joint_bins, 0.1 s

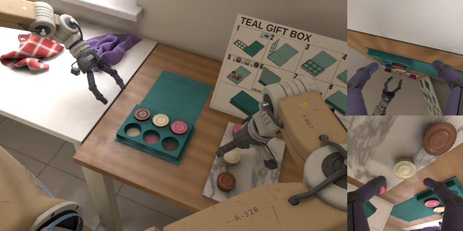R joints 109 43 -118 87 -56 16 -7, 494 -300 72, 18 25 -95, -81 59 0, 64, tips 0 -41 146, 0 40 146. L joints 92 26 -128 63 -8 51 -3, 495 117 43, -7 -78 -63, 94 15 -29, 93, tips 0 55 146, 0 -55 147. Torso joints 443. Base. Camera 17 -355 710, 58 30 -76, 53 -85 6

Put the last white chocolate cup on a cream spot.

125 128 128 127 130 127 128 131 128 128 128 128 128 128 128 128 128 128 128 128 128 190 128 128 128 128 128 128 128 128 128 128
